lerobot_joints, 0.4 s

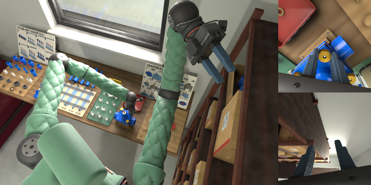R joints 87 -10 -2 105 40 89 73, 423 -305 1091, -63 -76 -13, 4 -20 98, 40. L joints 89 34 -123 109 -104 59 -151, 661 107 112, 0 0 -100, -78 -62 0, 24. Torso joints 840. Base. Camera 46 -250 1482, 49 23 -84, 44 -90 1
{"right_j1.pos": 86.7, "right_j2.pos": -9.7, "right_j3.pos": -2.0, "right_j4.pos": 105.4, "right_j5.pos": 39.9, "right_j6.pos": 89.5, "right_j7.pos": 72.8, "right_grip.pos": 37, "left_j1.pos": 88.9, "left_j2.pos": 33.6, "left_j3.pos": -122.8, "left_j4.pos": 109.2, "left_j5.pos": -104.0, "left_j6.pos": 58.9, "left_j7.pos": -151.5, "left_grip.pos": 22, "t1.pos": 839.8, "forward.pos": 0.0, "left.pos": 0.0, "turn_left.pos": 0.0}

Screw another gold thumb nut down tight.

{"right_j1.pos": 86.7, "right_j2.pos": -9.7, "right_j3.pos": -2.0, "right_j4.pos": 105.4, "right_j5.pos": 39.9, "right_j6.pos": 89.5, "right_j7.pos": 72.7, "right_grip.pos": 37, "left_j1.pos": 88.9, "left_j2.pos": 33.6, "left_j3.pos": -122.8, "left_j4.pos": 109.1, "left_j5.pos": -103.7, "left_j6.pos": 58.9, "left_j7.pos": -152.2, "left_grip.pos": 35, "t1.pos": 839.9, "forward.pos": 0.0, "left.pos": 0.0, "turn_left.pos": 0.0}
